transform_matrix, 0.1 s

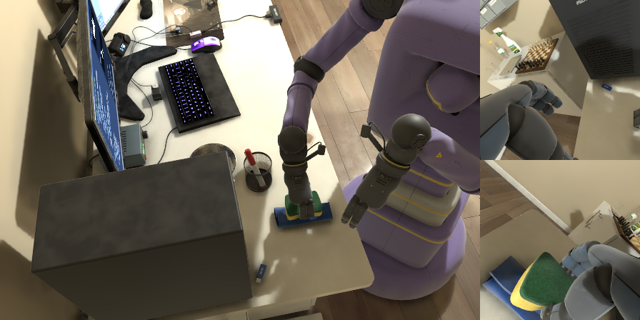R 464 -232 63, -1 0 -100, 75 66 0, 37, tips 16 16 106, 26 68 107, 7 68 107. L 493 -84 267, -10 -9 -99, -99 0 10, 83, tips 17 11 104, 26 -92 107, 7 -92 107. Camera 982 3 1095, -44 -37 -82, -57 82 -7
right matrix: -0.659 0.752 -0.006 0.464 0.752 0.659 0.001 -0.232 0.005 -0.004 -1.000 0.063; gripper: 0.037; thumb: 0.016 0.016 0.106; index: 0.026 0.068 0.107; middle: 0.007 0.068 0.107
left matrix: 0.005 -0.995 -0.104 0.493 -0.996 0.004 -0.086 -0.084 0.086 0.104 -0.991 0.267; gripper: 0.083; thumb: 0.017 0.011 0.104; index: 0.026 -0.092 0.107; middle: 0.007 -0.092 0.107

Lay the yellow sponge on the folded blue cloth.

right matrix: -0.665 0.747 -0.001 0.463 0.747 0.665 0.007 -0.232 0.006 0.004 -1.000 0.050; gripper: 0.022; thumb: 0.017 0.023 0.105; index: 0.026 0.064 0.106; middle: 0.007 0.064 0.106
